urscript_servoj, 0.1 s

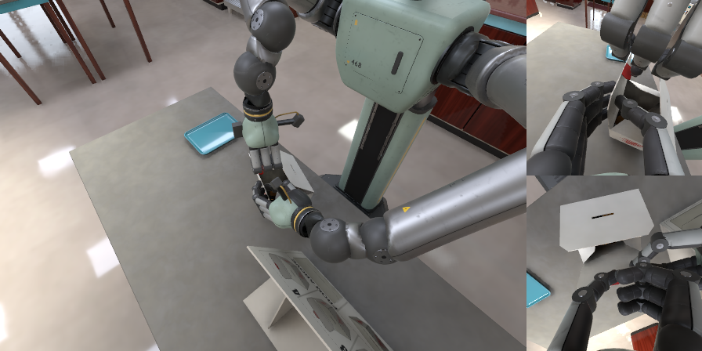R joints 123 8 -111 89 -70 32 107, 541 13 1034, 3 8 -100, 42 90 8, 0, tips 0 0 145, 23 11 108, 0 11 108, -23 11 108. L joints -64 143 30 94 27 45 -170, 569 58 997, -8 -90 -42, -99 2 14, 0, tips 0 9 145, 23 -5 145, 0 -7 147, -23 -8 147. Torso joints 677. Base. Camera 789 358 1531, -36 -50 -79, -78 62 -4
servoj([2.1553, 0.1473, -1.9345, 1.5473, -1.2206, 0.5602, 1.8601]) # right
rq_move(255) # right
set_thumb([0.000, 0.000, 0.145]) # right
set_index([0.023, 0.011, 0.108]) # right
set_middle([0.000, 0.011, 0.108]) # right
set_ring([-0.023, 0.011, 0.108]) # right
servoj([-1.1088, 2.5021, 0.5275, 1.6421, 0.4665, 0.7774, -2.9727]) # left
rq_move(255) # left
set_thumb([0.000, 0.009, 0.145]) # left
set_index([0.023, -0.005, 0.145]) # left
set_middle([0.000, -0.007, 0.147]) # left
set_ring([-0.023, -0.008, 0.147]) # left
set_torso([0.677])
set_base([0.000, 0.000, 0.0000])

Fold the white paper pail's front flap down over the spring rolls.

servoj([2.1545, 0.1557, -1.9346, 1.5567, -1.2123, 0.5534, 1.8471]) # right
set_index([0.023, 0.012, 0.108]) # right
servoj([-1.1080, 2.5020, 0.5272, 1.6431, 0.4660, 0.7765, -2.9726]) # left
set_thumb([0.000, 0.001, 0.141]) # left
set_index([0.023, 0.000, 0.143]) # left
set_middle([0.000, -0.005, 0.146]) # left
set_ring([-0.023, 0.000, 0.143]) # left
set_base([0.000, 0.000, 0.0002])
